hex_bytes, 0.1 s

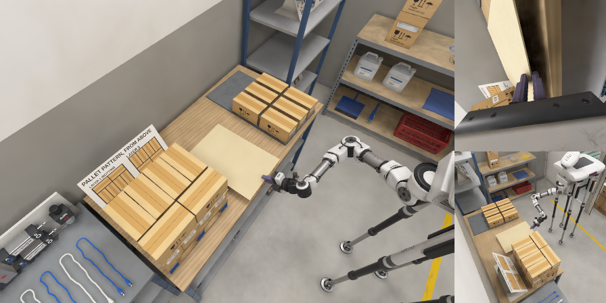R 200 1179 633, -70 50 52, 41 87 -28, 11. Base. Camera 2081, 0 83 56, 100 0 0

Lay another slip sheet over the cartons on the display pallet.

800800800800800800FFF800800800
